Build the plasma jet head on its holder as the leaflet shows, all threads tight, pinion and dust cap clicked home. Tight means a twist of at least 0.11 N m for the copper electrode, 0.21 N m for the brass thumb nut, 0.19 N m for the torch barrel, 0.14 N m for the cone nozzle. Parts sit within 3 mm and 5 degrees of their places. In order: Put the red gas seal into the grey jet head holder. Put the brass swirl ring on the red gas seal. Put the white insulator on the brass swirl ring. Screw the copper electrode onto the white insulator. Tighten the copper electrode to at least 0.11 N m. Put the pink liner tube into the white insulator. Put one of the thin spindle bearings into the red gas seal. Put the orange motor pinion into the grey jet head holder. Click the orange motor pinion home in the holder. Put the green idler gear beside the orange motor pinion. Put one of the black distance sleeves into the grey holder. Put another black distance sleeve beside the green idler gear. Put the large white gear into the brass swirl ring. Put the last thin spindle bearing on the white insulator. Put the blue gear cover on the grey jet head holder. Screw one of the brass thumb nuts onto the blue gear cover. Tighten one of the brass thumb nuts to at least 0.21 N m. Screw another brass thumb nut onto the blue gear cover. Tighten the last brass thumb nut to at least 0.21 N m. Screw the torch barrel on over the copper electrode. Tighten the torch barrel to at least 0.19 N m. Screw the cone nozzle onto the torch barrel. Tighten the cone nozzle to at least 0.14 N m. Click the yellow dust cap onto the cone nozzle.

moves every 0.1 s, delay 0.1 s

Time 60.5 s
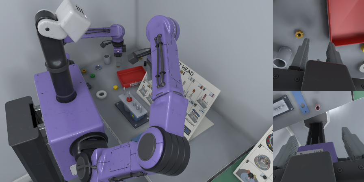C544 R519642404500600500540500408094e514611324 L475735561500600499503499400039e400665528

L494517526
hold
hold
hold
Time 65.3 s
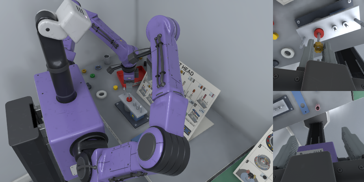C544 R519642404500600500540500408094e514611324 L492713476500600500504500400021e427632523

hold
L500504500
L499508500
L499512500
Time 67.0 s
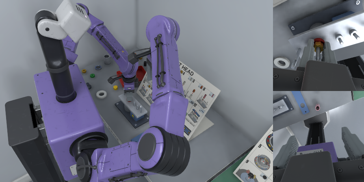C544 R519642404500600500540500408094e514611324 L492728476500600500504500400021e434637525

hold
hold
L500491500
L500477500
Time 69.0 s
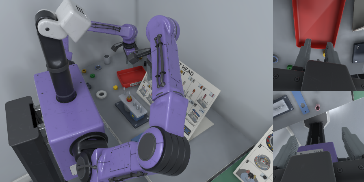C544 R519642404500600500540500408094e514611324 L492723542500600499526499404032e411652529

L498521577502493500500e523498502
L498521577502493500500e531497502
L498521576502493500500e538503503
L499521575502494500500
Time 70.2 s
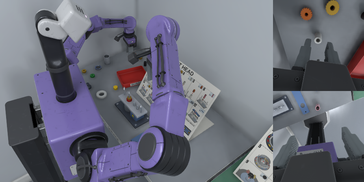C544 R519642404500600500540500408094e514611324 L491736587500600500539500408032e435657530

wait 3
L500500501
hold
hold
L500500500
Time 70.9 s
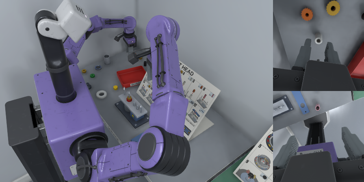C544 R519642404500600500540500408094e514611324 L491737587500600500539500408032e435657529

hold
hold
L499512499
L499523499
L499529499
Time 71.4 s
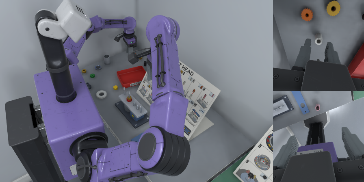C544 R519642404500600500540500408094e514611324 L491739587500600500539500408032e436658529

L500527500499500500500
L500519500
hold
hold
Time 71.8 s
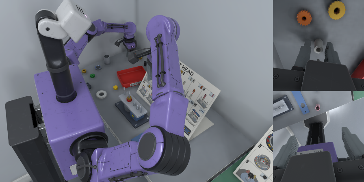C544 R519642404500600500540500408094e514611324 L491747587500600499539500408032e439661529

hold
hold
hold
L500500500500500500468
hold
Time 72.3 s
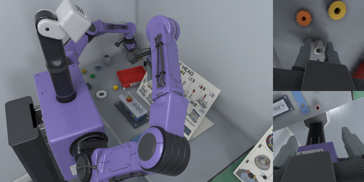C544 R519642404500600500540500408094e514611324 L491747587500600500539500408023e439662529

hold
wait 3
L500498499
L500488495500498500500
L500476488501497500500
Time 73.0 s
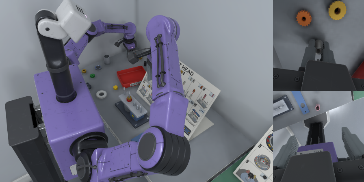C544 R519642404500600500540500408094e514611324 L491746587500600500539499408016e438661529

L500469473501494500500
L500468456500493500500e460475503
L500471443499491501500e456481501
L501473435499491501500
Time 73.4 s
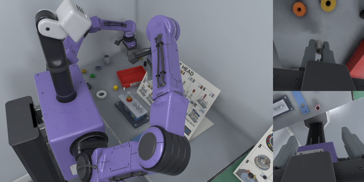C544 R519642404500600500540500408094e514611324 L491737576500600501546500411016e427653530

L502474432499490501500
L502475431499490500500
L501476431499490500500
L500477430499490500500
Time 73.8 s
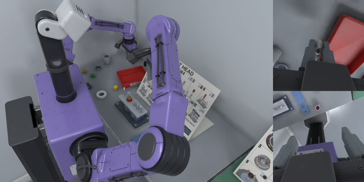C544 R519642404500600500540500408094e514611324 L492729558500600500554500416016e415650529

L500477430499490501500e481498497
L500478430499490501500e488498498
L501478431500490501500
L501478431500490501500
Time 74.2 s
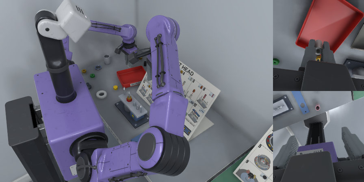C544 R519642404500600500540500408094e514611324 L492722536500600500563500422016e410650529

L501477431500490500500
L500477430499490500500
L500477430499489500500e511471492
L499478430499489501500e516467490
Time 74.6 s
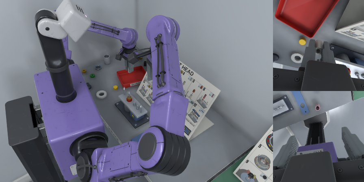C544 R519642404500600500540500408094e514611324 L492715514501600501571500429016e411642527

L500478430499489501500e520464488
L500479431499490501500
L500483433499490500500
L500489439499491500500
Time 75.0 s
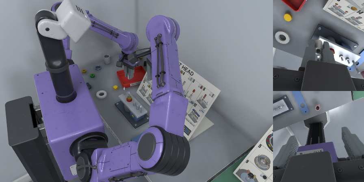C544 R519642404500600500540500408094e514611324 L492707490500600501579501439016e418630522

L500501451499492500500e526476485
L500512464499494500500
L500514479499496500500
L500510490
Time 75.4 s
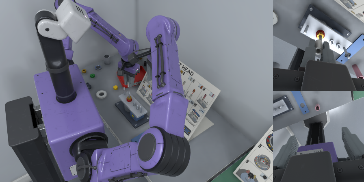C544 R519642404500600500540500408094e514611324 L492709477500600501584501445016e426624518

hold
hold
hold
hold
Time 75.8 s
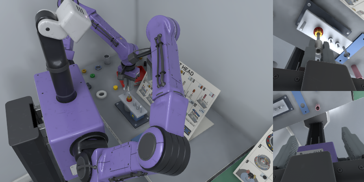C544 R519642404500600500540500408094e514611324 L492710476500600500584500446016e427624518

hold
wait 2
L501500500
hold
hold
